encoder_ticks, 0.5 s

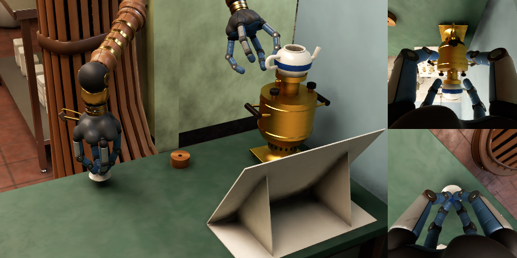R joints -64 34 132 95 -26 -73 -130, 386 -395 54, 0 0 -100, 42 91 0, 10, tips 0 -15 179, 15 1 179, 0 15 180, -14 1 179. L joints 3 -24 -3 121 22 -54 -76, 541 144 269, 67 -32 -68, -14 84 -53, 95, tips 0 57 179, 57 0 178, 0 -57 179, -57 0 179. Torso joints 621. Base. Camera 1426 -1226 908, -56 67 -48, 76 65 3
1322,2430,3546,3134,1757,1215,565,10,0,-15,179,15,1,179,0,15,180,-14,1,179,2077,1775,2016,3421,2295,1429,1184,95,0,57,179,57,0,178,0,-57,179,-57,0,179,621,0,0,2048

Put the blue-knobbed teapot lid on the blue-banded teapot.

1320,2463,3528,3227,1734,1145,547,0,0,-3,173,-1,0,170,0,-2,170,1,0,170,2077,1775,2016,3420,2295,1430,1183,95,0,57,179,57,0,178,0,-58,179,-57,0,179,622,0,0,2048
